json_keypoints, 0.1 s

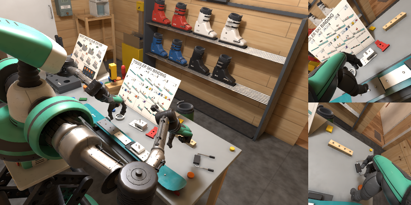R 468 -353 138, -2 1 -100, 98 -19 -3, 41, tips 16 8 121, 15 84 117, 6 44 74, -10 40 66, -21 39 60. L 390 -8 142, 1 -1 -100, -100 0 -1, 52, tips 15 -13 124, 24 -80 125, 6 -80 126, -10 -40 66, -21 -39 59. Base. Camera -129 -749 817, 61 57 -55, 71 -71 5
{"right": {"points": [471.2, -354.4, 257.6, 438.4, -346.9, 138.4, 498.5, -358.7, 136.8], "thumb": [15.7, 7.5, 121.2], "index": [15.3, 83.9, 117.0], "middle": [6.0, 43.6, 74.4], "ring": [-9.5, 40.1, 66.3], "little": [-21.4, 39.0, 59.6]}, "left": {"points": [388.7, -7.4, 261.7, 353.8, -8.0, 141.5, 425.4, -8.0, 142.0], "thumb": [15.3, -13.2, 124.2], "index": [23.8, -79.6, 125.3], "middle": [6.4, -80.0, 125.6], "ring": [-9.8, -40.0, 66.1], "little": [-21.0, -39.4, 59.5]}, "base": [0.0, 0.0, 0.000]}

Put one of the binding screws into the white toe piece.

{"right": {"points": [513.9, -323.3, 232.1, 485.7, -318.3, 112.8, 536.3, -325.5, 111.5], "thumb": [15.5, 14.7, 108.4], "index": [15.8, 78.6, 109.3], "middle": [6.0, 43.9, 74.6], "ring": [-9.5, 40.2, 66.4], "little": [-21.2, 39.0, 59.9]}, "left": {"points": [396.6, 46.7, 266.8, 361.3, 46.6, 146.7, 433.0, 46.6, 147.0], "thumb": [15.3, -13.3, 124.2], "index": [23.7, -79.1, 125.4], "middle": [6.3, -80.8, 125.6], "little": [-20.7, -39.5, 59.6]}, "base": [0.0, 0.1, 0.000]}
